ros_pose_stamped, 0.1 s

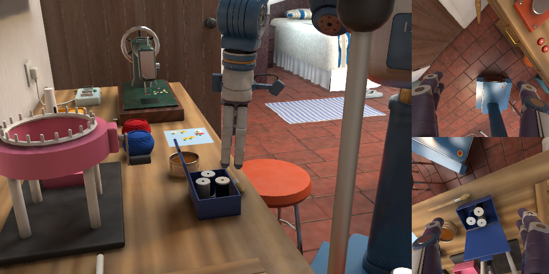R 526 -282 140, 1 -6 -100, 89 46 -2, 126, tips 0 -75 146, 12 74 147, -12 74 147. L 659 225 204, 0 0 -100, 0 -100 0, 126, tips 0 75 145, 12 -74 147, -12 -74 147. Camera 1126 38 424, -78 -50 -37, -53 85 -2
right_pose: {position: {x: 0.5256, y: -0.2821, z: 0.1400}, orientation: {x: 0.521, y: 0.853, z: -0.023, w: 0.019}}
right_gripper: {position: 0.1261}
right_thumb: {thumb_x: 0.0000, thumb_y: -0.0754, thumb_z: 0.1456}
right_index: {index_x: 0.0115, index_y: 0.0742, index_z: 0.1465}
right_middle: {middle_x: -0.0115, middle_y: 0.0735, middle_z: 0.1470}
left_pose: {position: {x: 0.6592, y: 0.2248, z: 0.2035}, orientation: {x: -1.000, y: 0.000, z: 0.002, w: 0.000}}
left_gripper: {position: 0.1261}
left_thumb: {thumb_x: 0.0000, thumb_y: 0.0752, thumb_z: 0.1454}
left_index: {index_x: 0.0115, index_y: -0.0741, index_z: 0.1465}
left_middle: {middle_x: -0.0115, middle_y: -0.0741, middle_z: 0.1465}

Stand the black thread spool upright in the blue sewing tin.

right_pose: {position: {x: 0.5246, y: -0.2764, z: 0.1519}, orientation: {x: 0.521, y: 0.853, z: -0.023, w: 0.018}}
right_thumb: {thumb_x: 0.0000, thumb_y: -0.0753, thumb_z: 0.1457}
right_index: {index_x: 0.0115, index_y: 0.0742, index_z: 0.1469}
right_middle: {middle_x: -0.0115, middle_y: 0.0734, middle_z: 0.1470}
left_pose: {position: {x: 0.6595, y: 0.2248, z: 0.2036}, orientation: {x: -1.000, y: 0.000, z: 0.001, w: 0.000}}
